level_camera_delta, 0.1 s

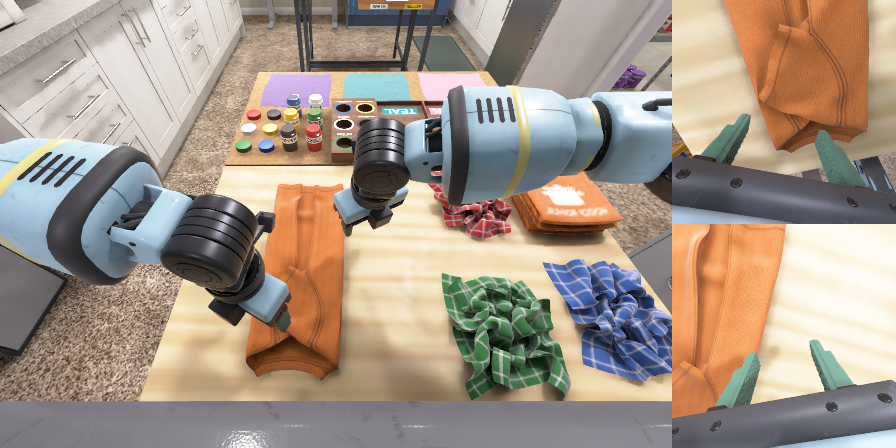R 53 422 324, -2 97 24, 90 -9 43, 60. L -120 429 152, 0 100 3, 88 1 -48, 78. Base. Head 0 53. Camera 1271, 0 80 61, 100 0 0

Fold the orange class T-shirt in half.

R513497467495486496500 L494500494501517501497 B500500500
